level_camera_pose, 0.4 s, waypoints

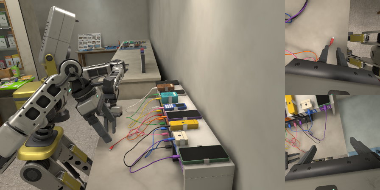R -123 325 561, 42 91 3, 5 1 -100, 110. L -187 522 871, -5 97 -25, -98 -1 18, 26. Base. Camera 610, -2 37 93, 100 6 0
R469581390542591503505501400110 L453630468495597475402499518026 B500500500

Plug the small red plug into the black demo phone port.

L453639463491597475406500533026
